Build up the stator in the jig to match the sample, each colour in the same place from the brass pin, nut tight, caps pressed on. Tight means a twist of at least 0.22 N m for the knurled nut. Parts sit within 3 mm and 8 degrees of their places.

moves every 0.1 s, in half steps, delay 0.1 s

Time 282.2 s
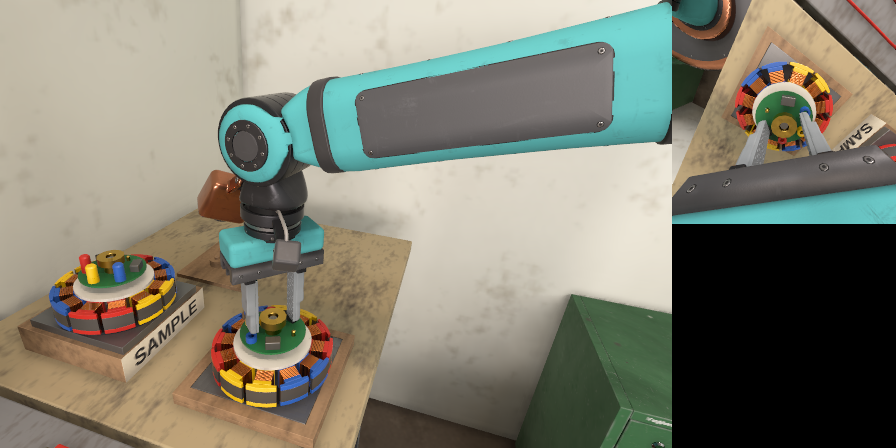C524 R486582349500600500414500449044

hold
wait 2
R502486499
R503472501
R499452509500502500500
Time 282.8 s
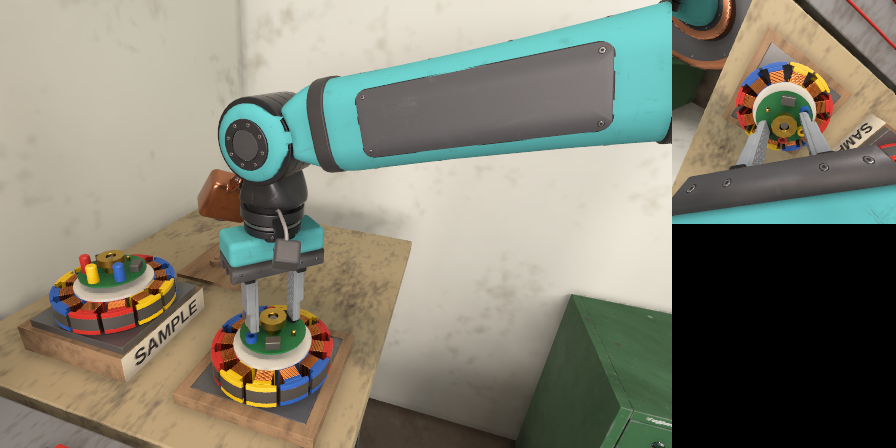C524 R486580349500600500414500449044

R494442522500504500497
R483456554500510500507
R472480586500514500497
R465502613500520500500
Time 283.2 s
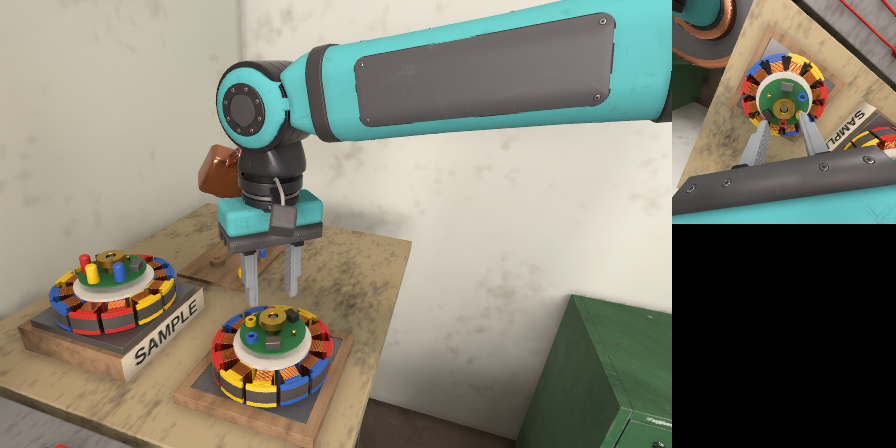C524 R483574358499600500411499454038

R461514625500522500497
R463518629500522500500
R463518629500522500497
R463518631502522499500
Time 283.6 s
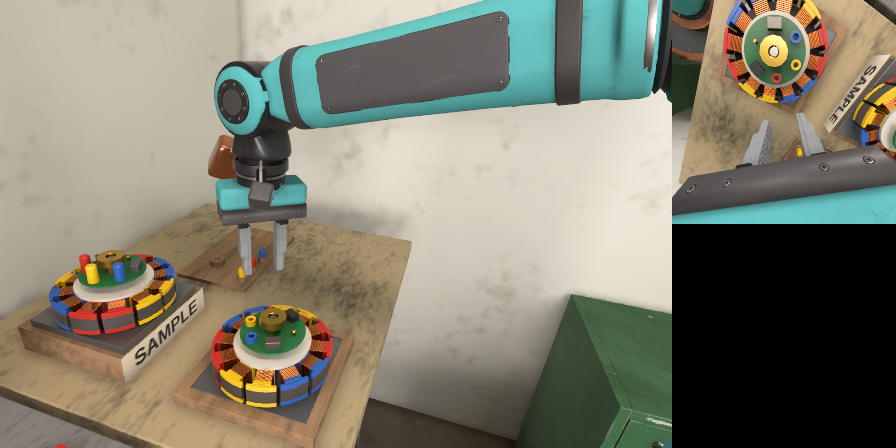C524 R478576375500600499407499463032

R461520631502522499496
R461520631502522499500
R462524627502522499500
R467534612503518501500
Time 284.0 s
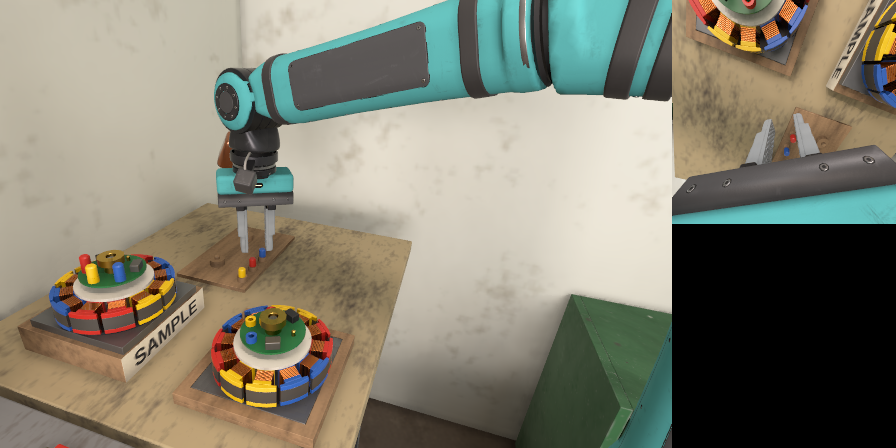C524 R472579396500600499403500475028

R472544593503514501500
R480550564
R488550539
R494540522
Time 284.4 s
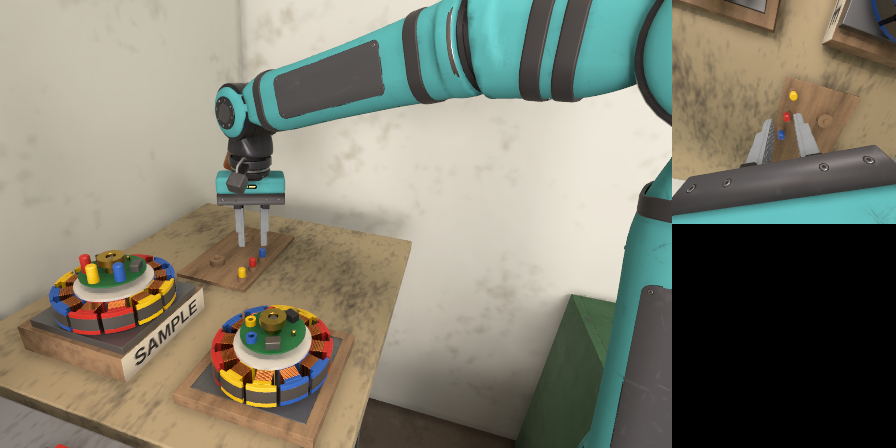C524 R468587408500600500402500481028

R499530513
R501520508500500500500
R501514504
R501506502
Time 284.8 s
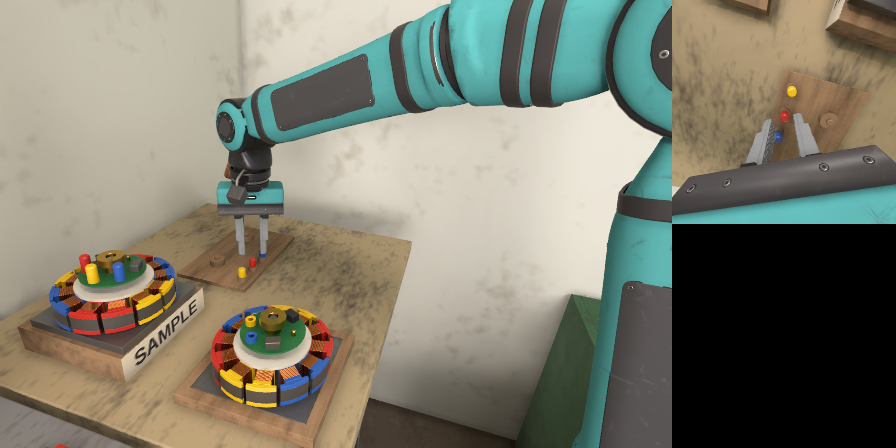C524 R467591410500600500402500481028

R500502500
hold
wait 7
R502504499
R502510499
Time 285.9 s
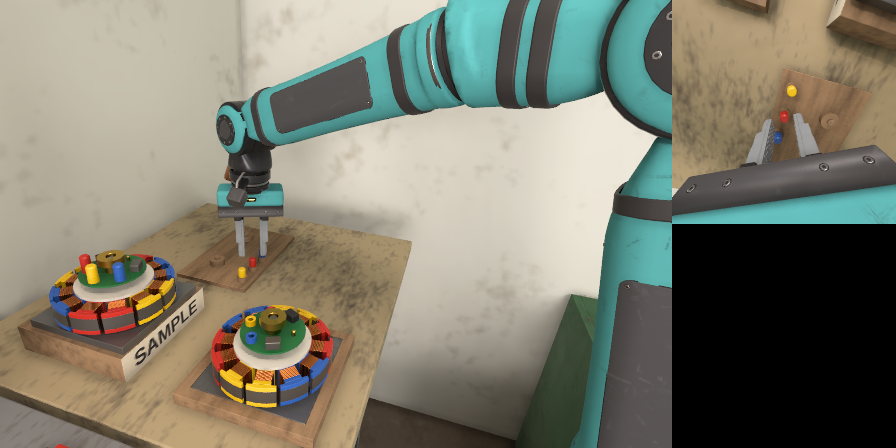C524 R467592410500600500402500481028

R502518499
R500522500
R499522498
R499520498
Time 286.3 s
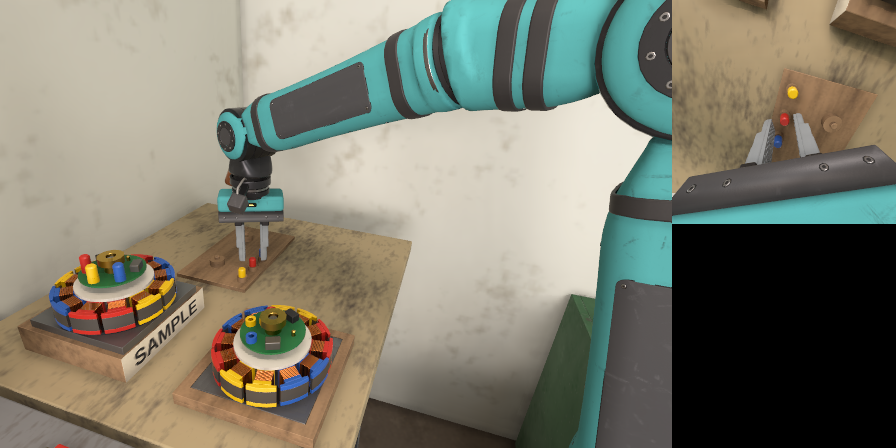C524 R467595410500600500402500481028

R501514497
R502508499
R502504499
hold
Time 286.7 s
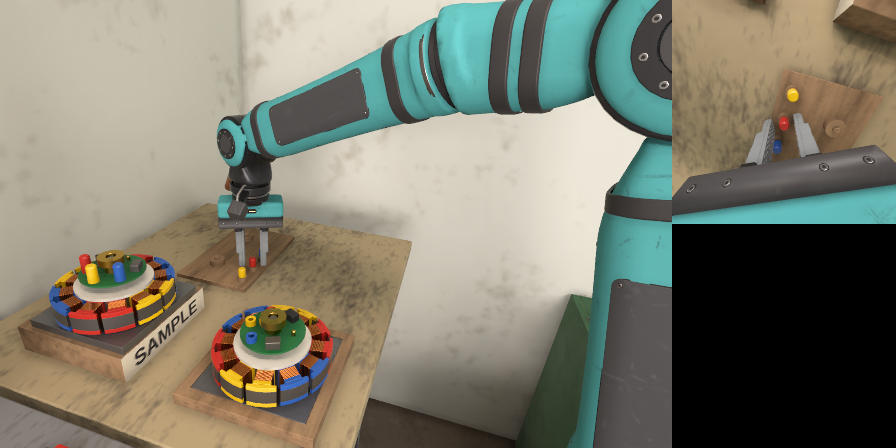C524 R467597410500600500402500481028

R502500499500500500472
hold
hold
hold
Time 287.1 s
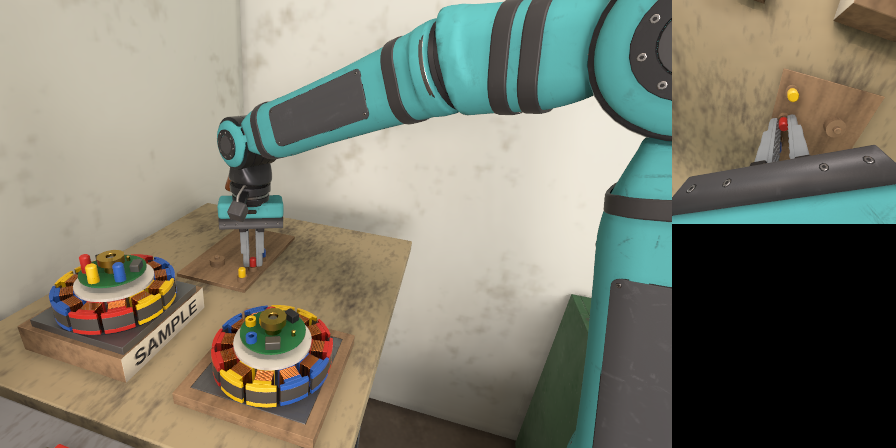C524 R467598410500600499402500481012

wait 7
R501486497
R501472497
R502450499
R504434494
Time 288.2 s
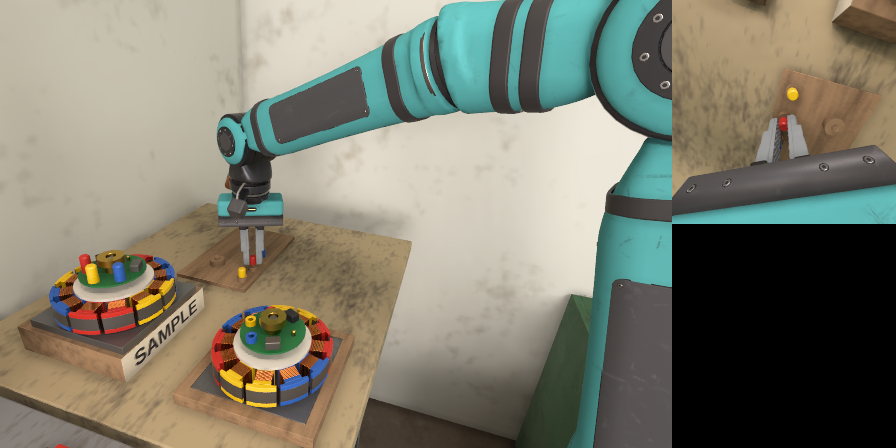C524 R467593410500600500402500481012

R509422473
R517420446
R527430416
R535442398
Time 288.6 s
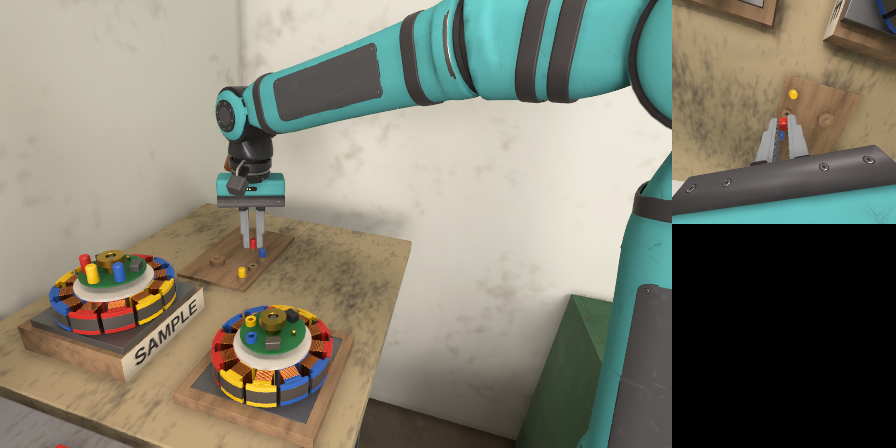C524 R470582402500600500402500481012

R537454387
R537460382
R539464379
R540466379
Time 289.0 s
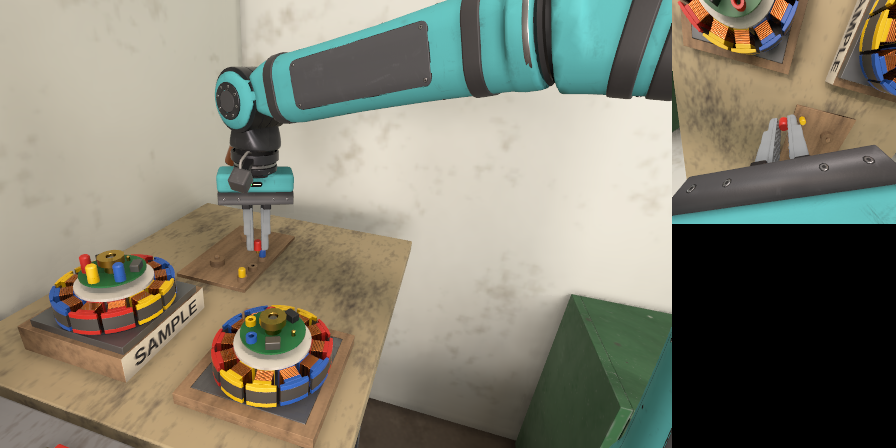C524 R475577386500600500402500481012

R540470379
R539474381
R537488393
R534504407
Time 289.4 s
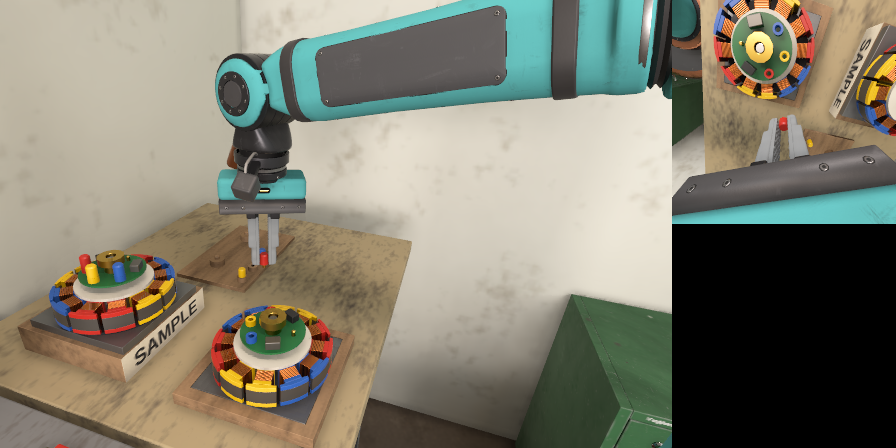C524 R481573368500600500402500481012

R530518428
R522524446
R513526467
R504522483
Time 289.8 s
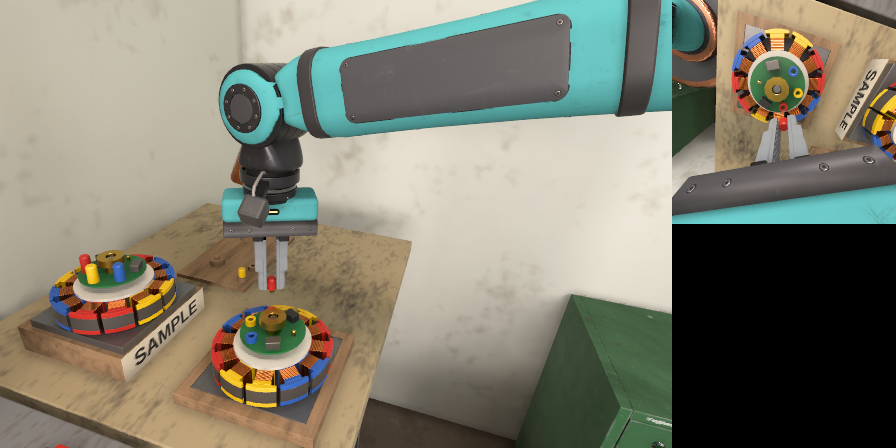C524 R484576358500600500402500481012

R502518493
R499512498
R501506497
R501502497
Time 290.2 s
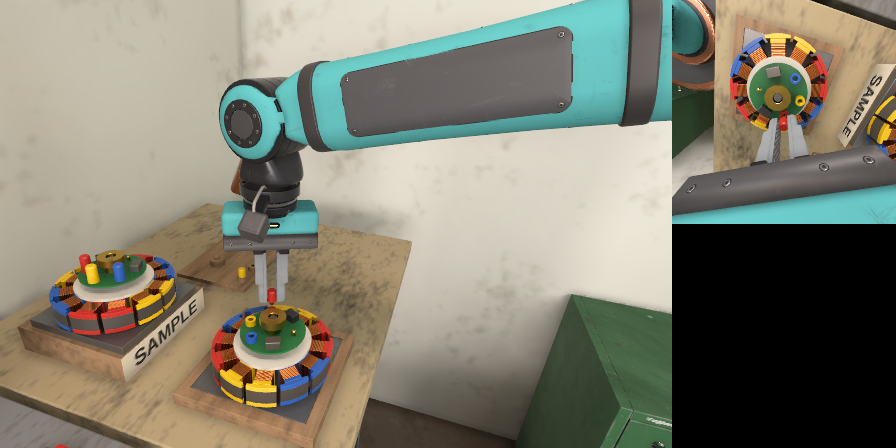C524 R484579358500600499402500481012

hold
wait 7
R500500500
R500502500
R500504500
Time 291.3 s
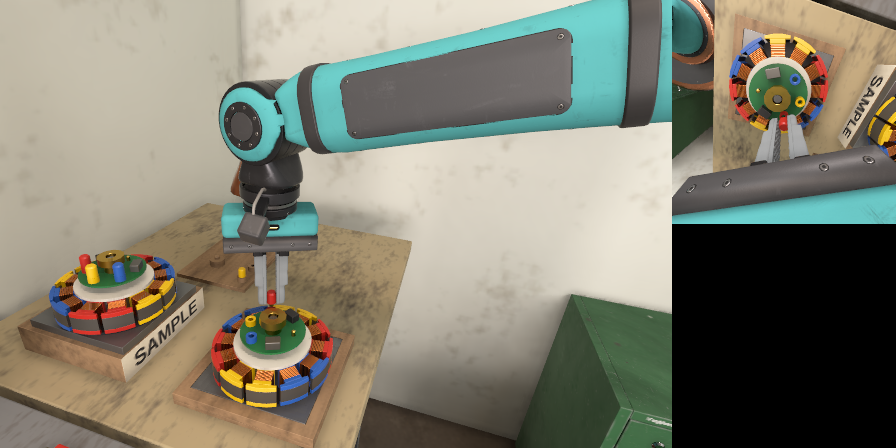C524 R484579357500600500402500481012

R502506499
R502508499
R502508499
R502506499
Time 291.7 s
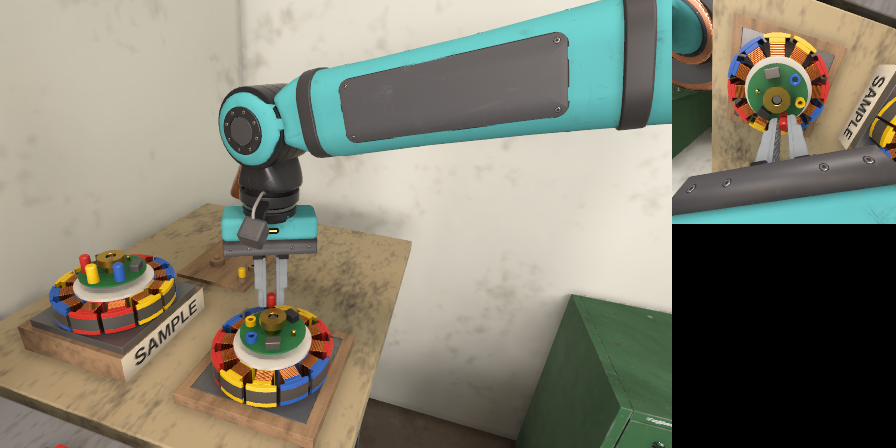C524 R484581357500600500402500481012

R502506499
R502504499
R502506499
R502506499
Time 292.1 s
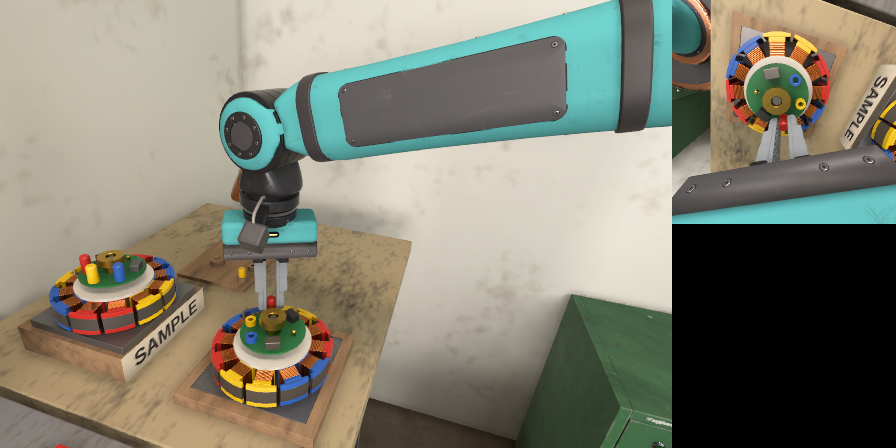C524 R484582357500600499402500481012

hold
R502504499
R502506499
R502508499
R500510500
hold
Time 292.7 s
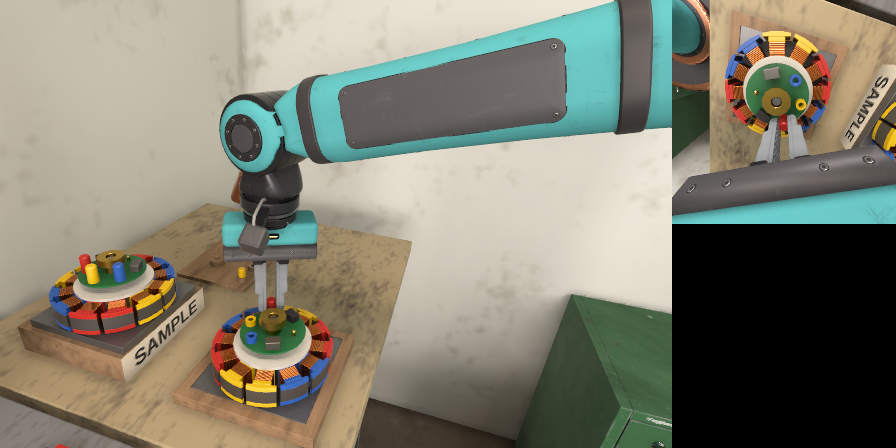C524 R484582357500600500402500481012

hold
hold
R500510500
hold
R502512499
R502514499
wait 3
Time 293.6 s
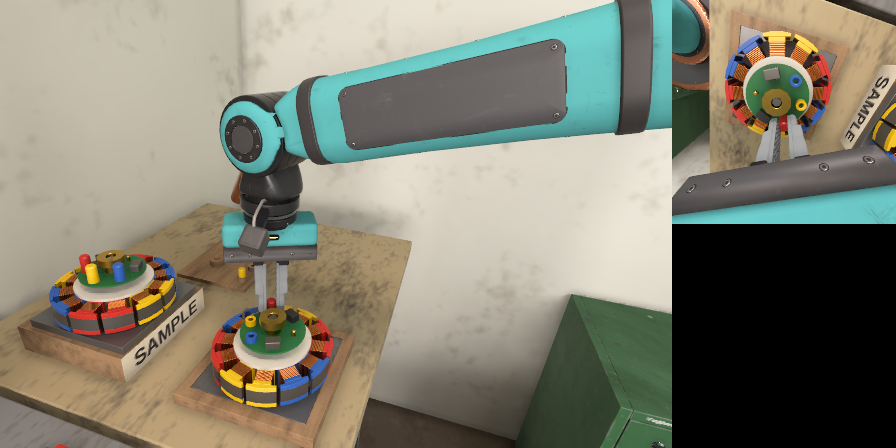C524 R484582357500600499402500481012

R502508499
R502504499
R502500499
R502498499
R502496499
R502494499
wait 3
R502494499500500500514
R502494499500500500512
hold
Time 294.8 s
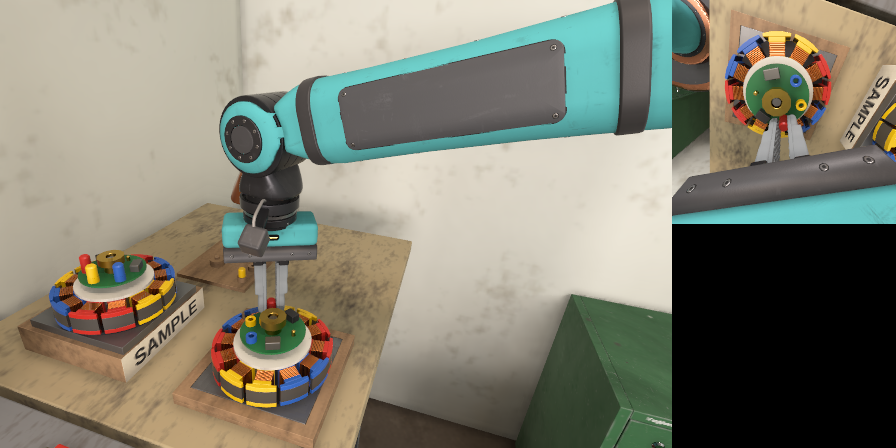C524 R484582357499600500402499481022

hold
hold
hold
hold
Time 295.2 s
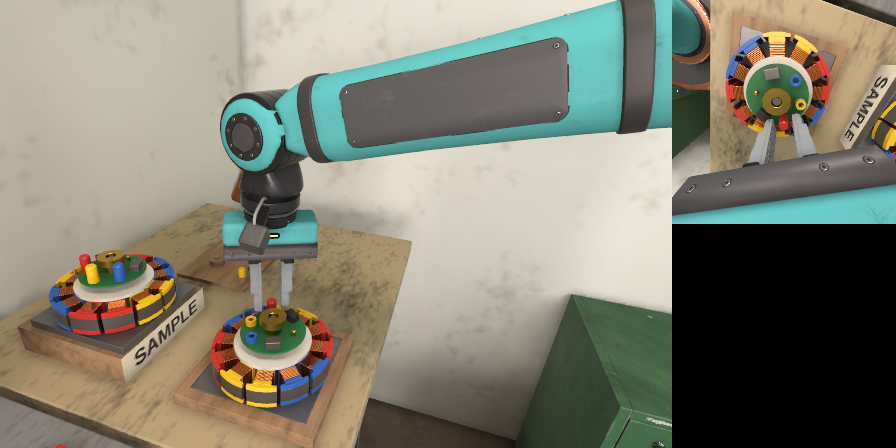C524 R484582357500600500402500481024

R502486499
R500472500
R500454504500496500500
R494444513500490500500
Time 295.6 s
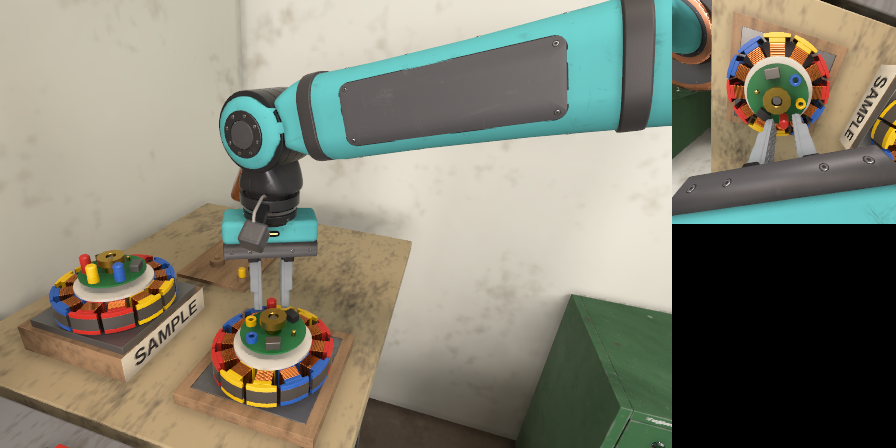C524 R484580357500600499402500481024

R488454529500478500500
R479474545500466500500
R473494558500456500500
R471508563500452500505
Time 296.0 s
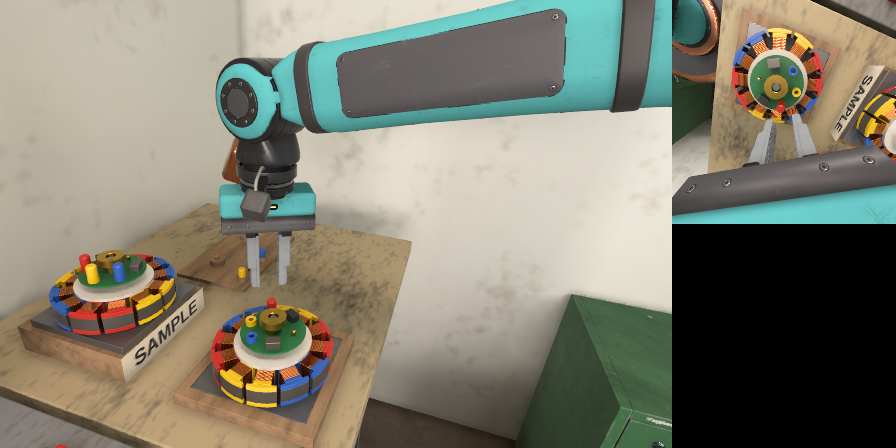C524 R482573362500600499405500469024

R472512565501452502500
R474514564501452502497
R474514564501452502500
R471512563500450500500
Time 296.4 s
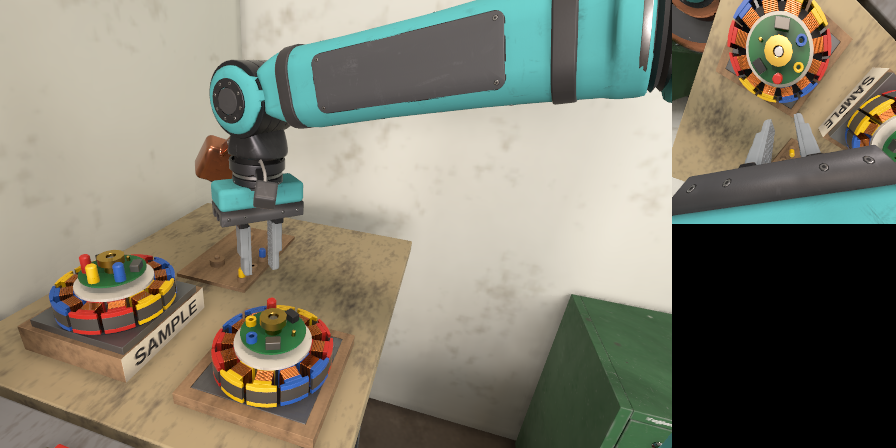C524 R477575372500600499416499445026

R471514563500450500500
R471512563500452500500
R472514565501452502500
R472514565501452502504
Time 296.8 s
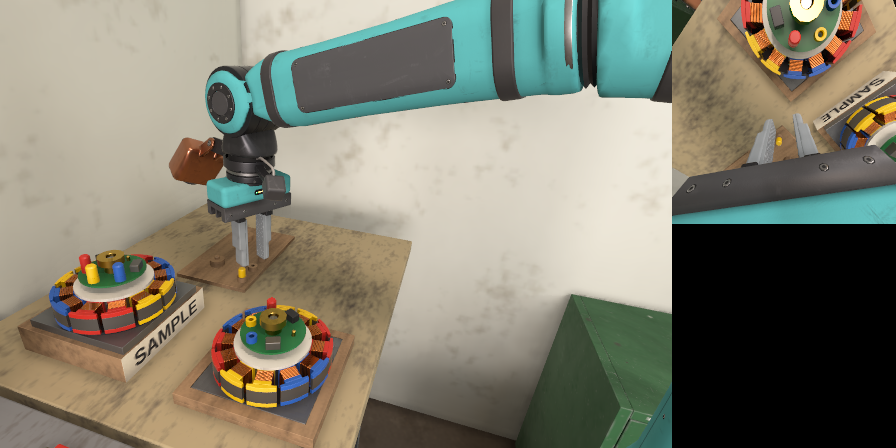C524 R472578384500600499437499423026

R472514565501452502500
R471516563502452499500
R474526560502458499497
R476538553500466500500
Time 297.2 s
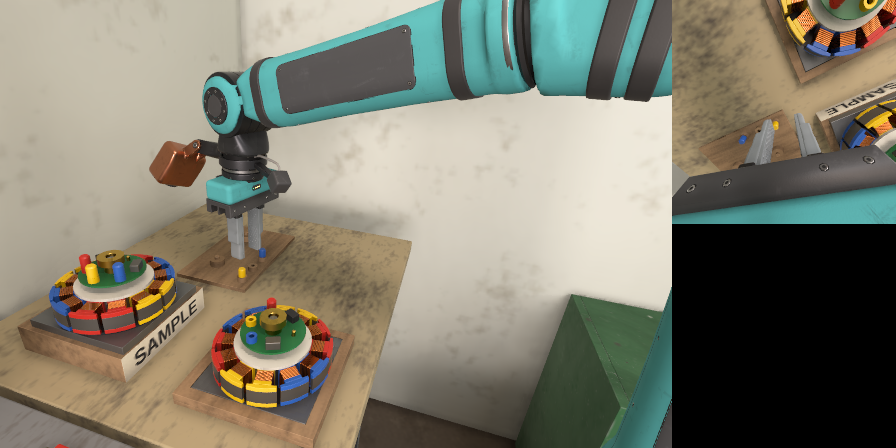C524 R468580393500600499456499410030

R481546540500478500500
R488548529
R494540517
R497532510
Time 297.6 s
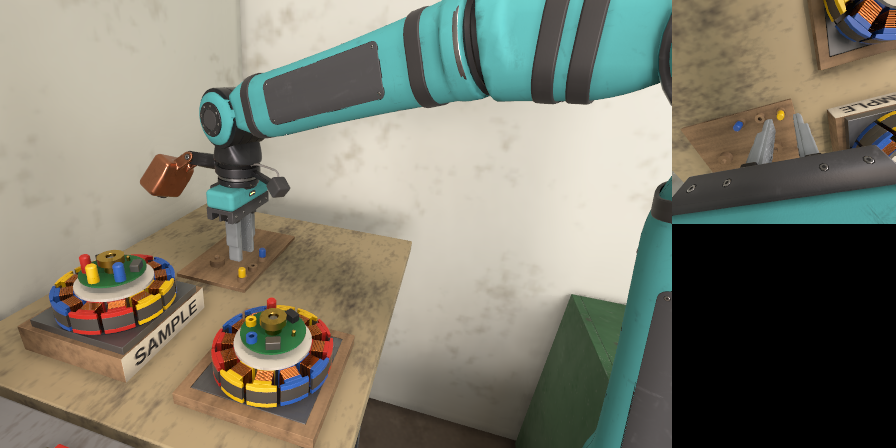C524 R465588399500600499467499405027

R498522507
R500514504
hold
R500502500
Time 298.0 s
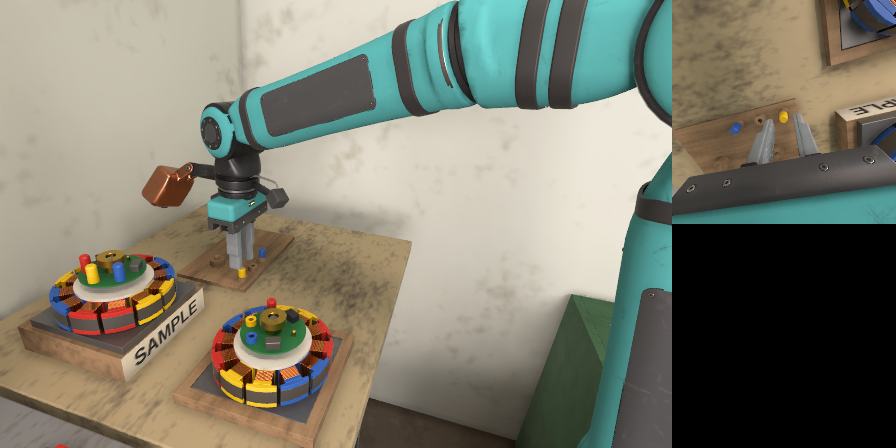C524 R464592401500600499467499405027

hold
hold
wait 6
R502502499
R502508499
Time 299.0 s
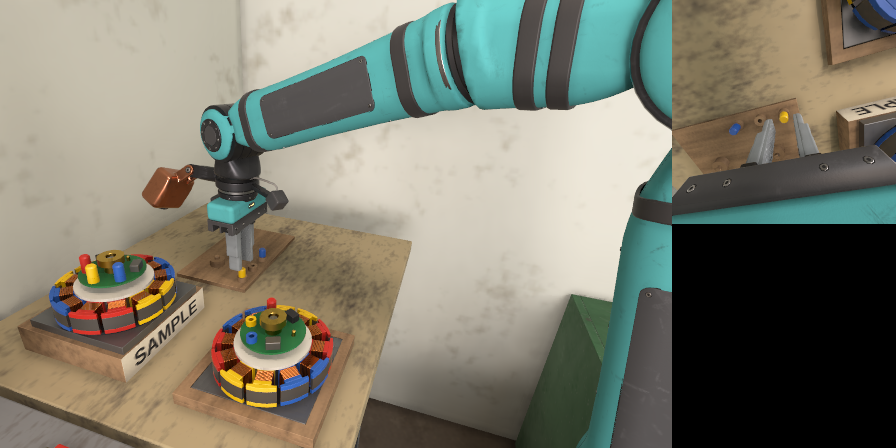C524 R464592401500600499467499405027

R502516499
R500522500
R500522500
R500518500
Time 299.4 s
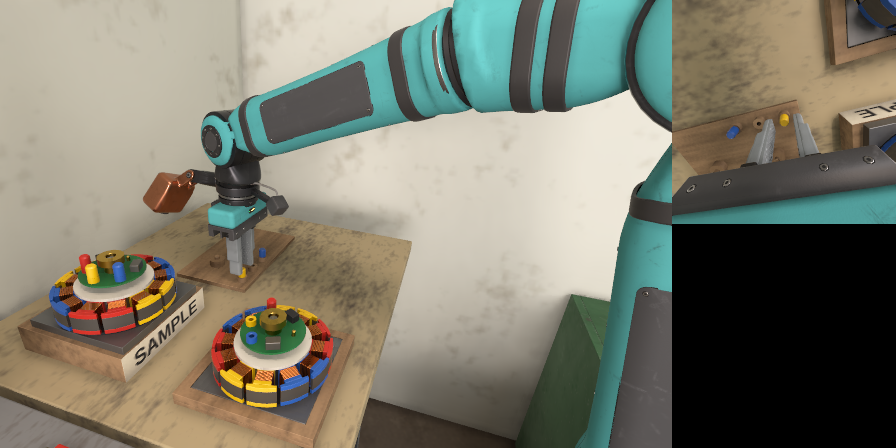C524 R464595401500600499467499405027

R502514499
hold
R501504497
hold
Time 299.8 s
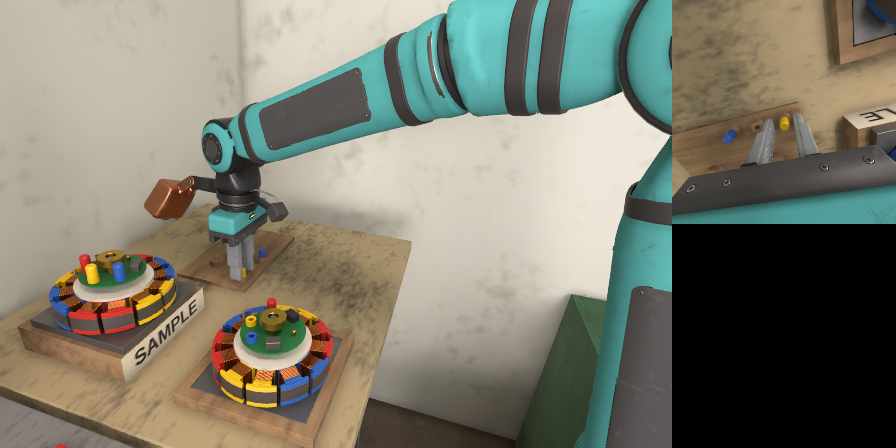C524 R464597401500600499467499405027

R499500498500498500473
hold
hold
hold
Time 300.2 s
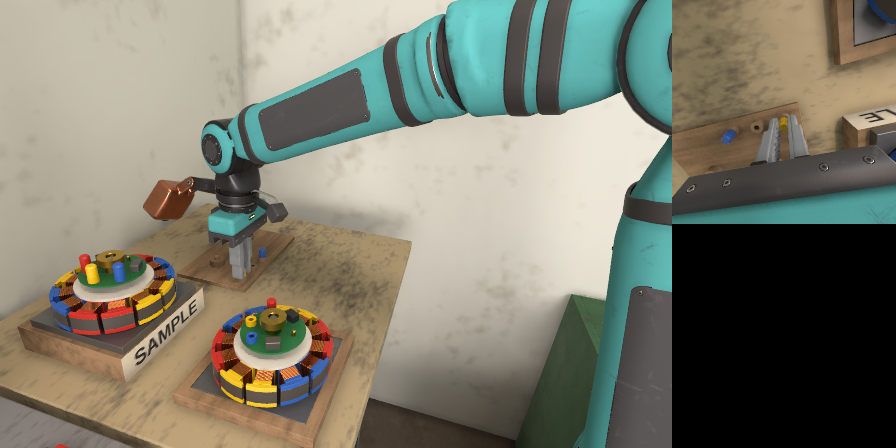C524 R464597401500600499468499405012

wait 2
R502486499
R502470499
R502446499
R503428492
R510418466
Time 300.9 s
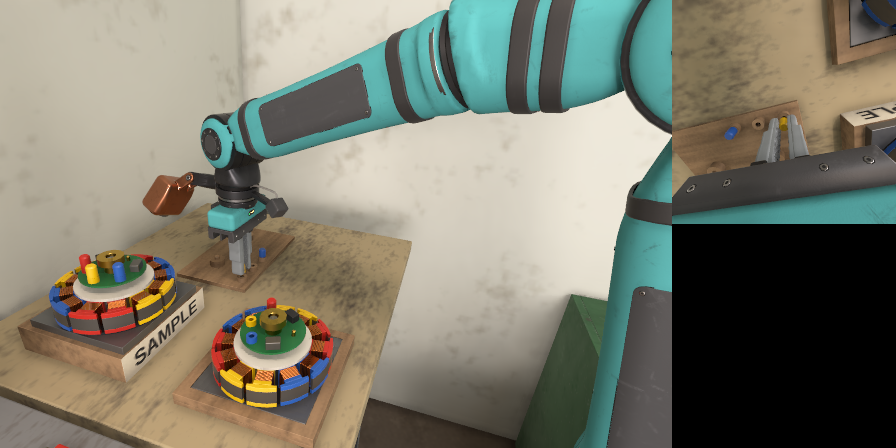C524 R464593401500600499468499405012

R520418432
R530428402
R534442385
R537452376500502500500
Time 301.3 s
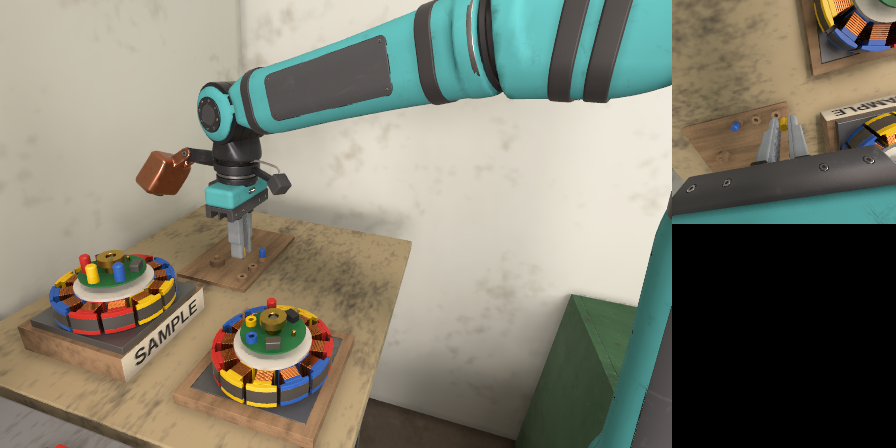C524 R467581391500600500468500405012

R537456371
R539458371
R540464372
R539480381498500501500
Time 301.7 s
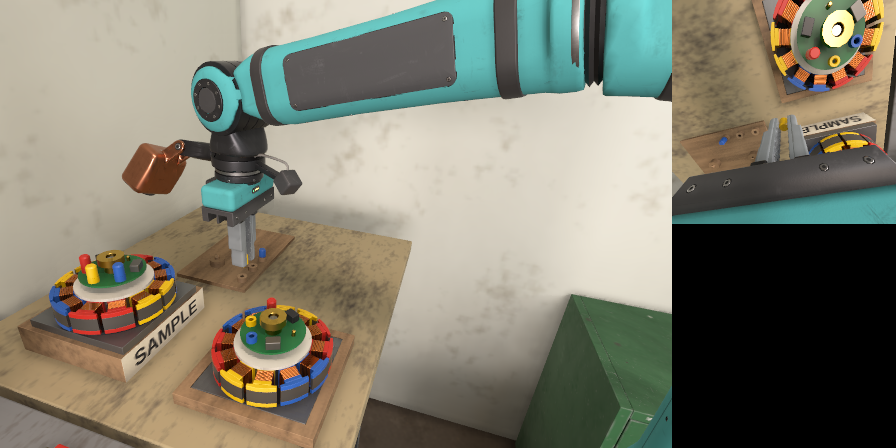C524 R473574371500600500468500405012

R536498395
R528514418
R521522438
R511524463
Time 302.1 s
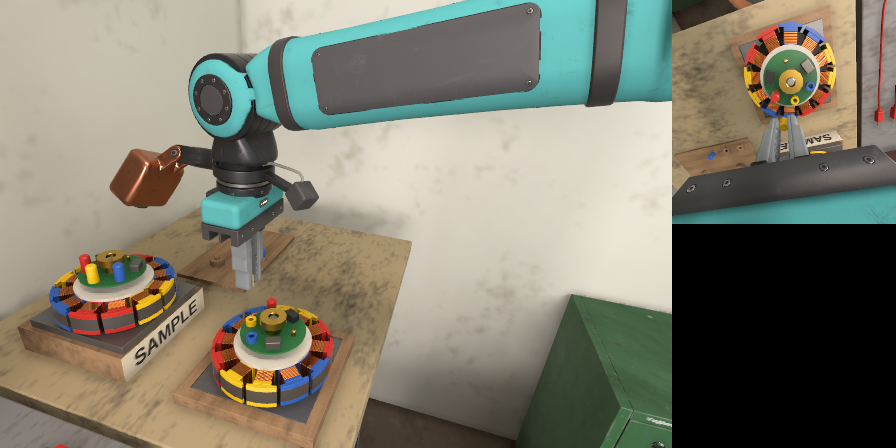C524 R478575355500600500468500405012

R505524481
R501518491
R501512497
R501506497
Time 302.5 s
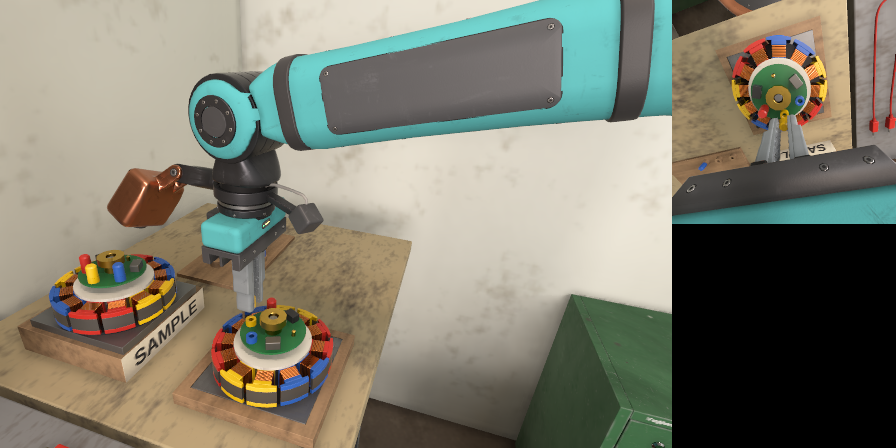C524 R478578352500600499467500405012

hold
R500500500
hold
hold
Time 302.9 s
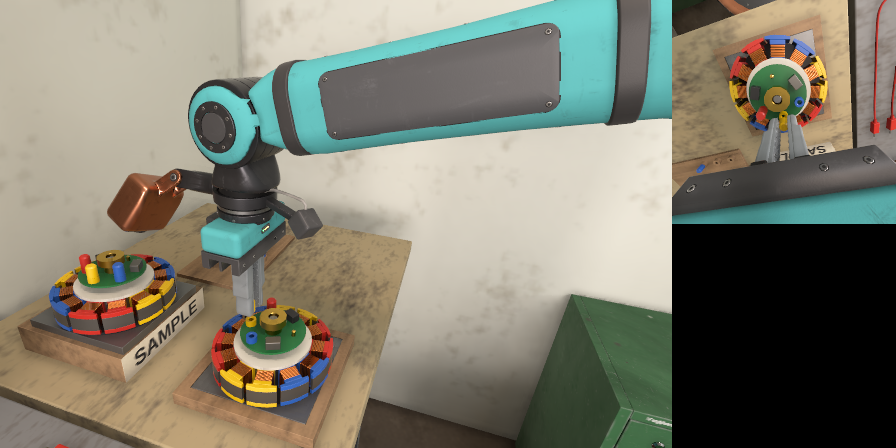C524 R478579352500600499468499405012

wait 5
R504500499
R504502500
R504504500
R504506500
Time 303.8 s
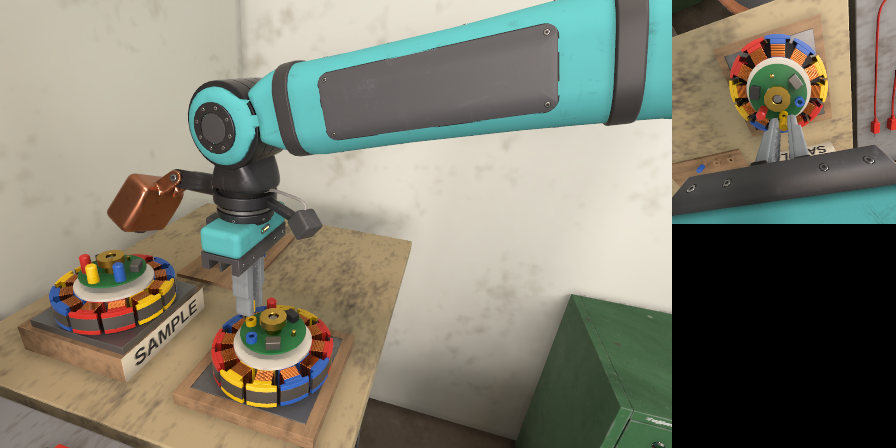C524 R479579352500600499468499405012

R502508499
R502508499
R502508499
R502508499
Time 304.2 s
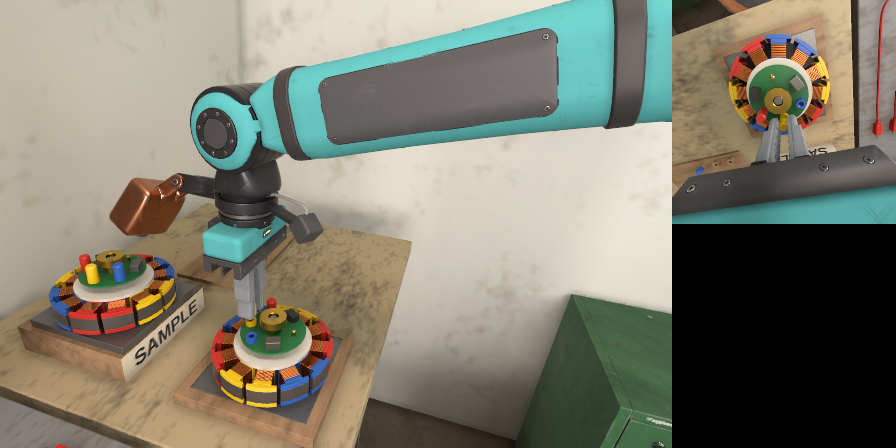C524 R479580352500600499468499405012

R502506499
R502508499
R502508499
R502506499
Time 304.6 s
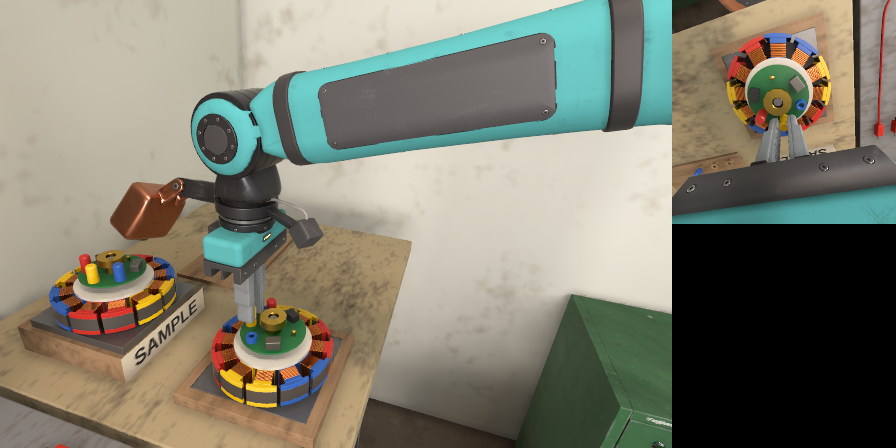C524 R479582352500600499468499405012

R502508499
R502510499
R502512499
R502514499
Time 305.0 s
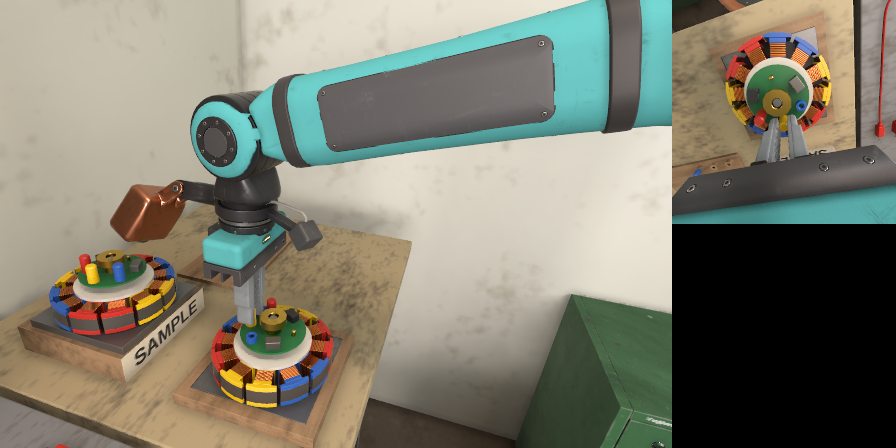C524 R479582352500600499467499405012

hold
hold
hold
R503510501
R503506501
R502502499
R504500499
R504498499
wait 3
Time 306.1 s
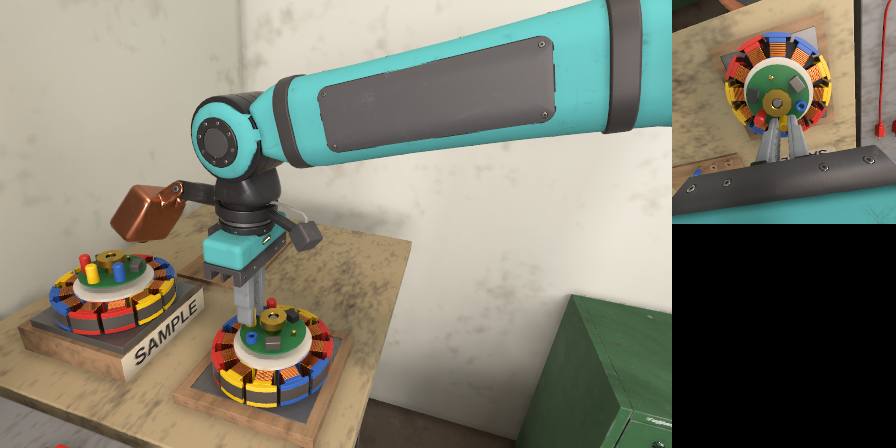C524 R479582352500600499468499405012

hold
hold
hold
hold
hold
hold
R503496501
hold
R503494501
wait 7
R502494499500500500514
R502494499500500500510
hold
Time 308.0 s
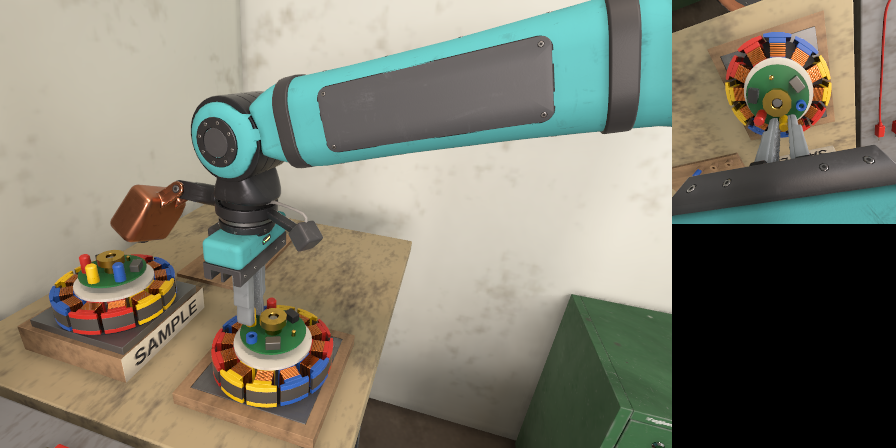C524 R479582352500600499467499405022

hold
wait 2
R502484499
R503470501
R501452508500496500500
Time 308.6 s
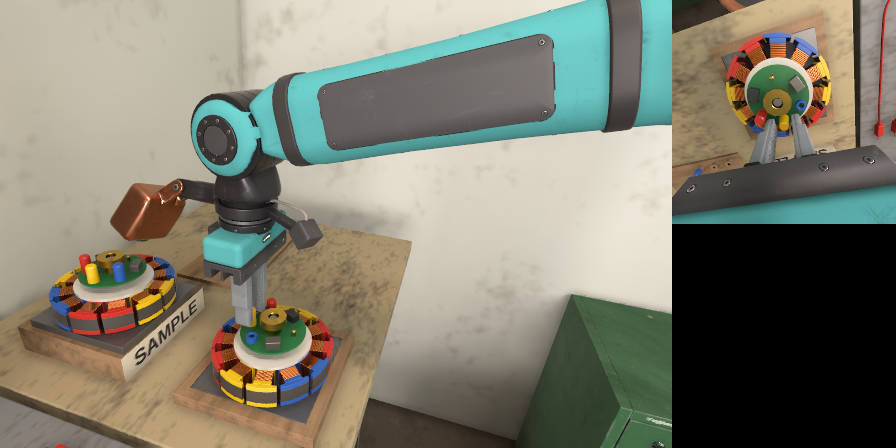C524 R479581352500600499467499405022

R500444522500490500504
R497458546500478500500
R493478574500466500500
R490498594500456500500
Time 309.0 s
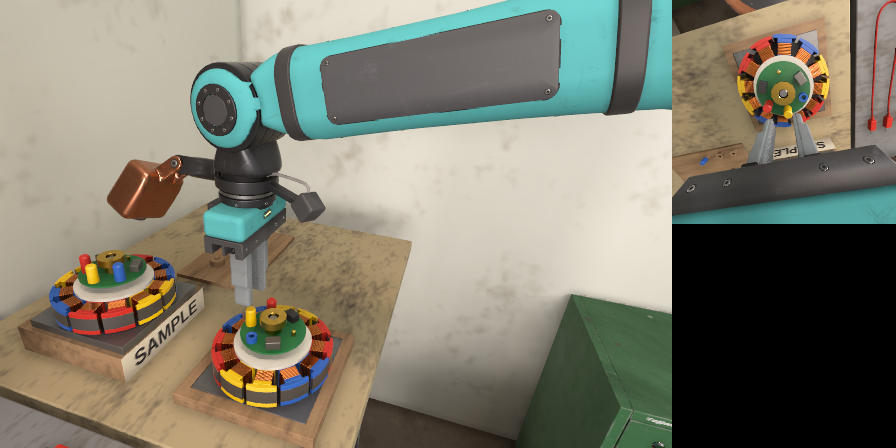C524 R478574356500600499474499403026

R487508604500452500500
R490512605502450499500
R490512605502450499503
R490512605502450499500
